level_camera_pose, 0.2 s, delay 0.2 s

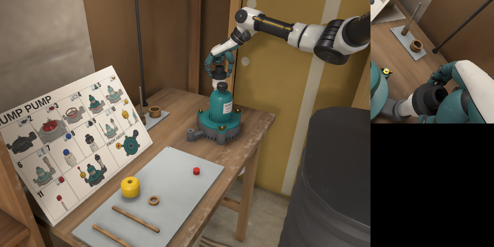R 132 427 1062, 1 100 -1, -98 1 18, 49, tips 14 15 124, 24 80 125, 5 80 124, -10 40 62, -21 40 56. Base. Camera 1410, 0 52 85, 100 0 0
R533607516501600499402501518049t500500500i500500500m500500500r500500500l500500500 B500500500

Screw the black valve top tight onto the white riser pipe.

R533607516501600499431501573035t502517497i498489499m500491499r500501496l500501497
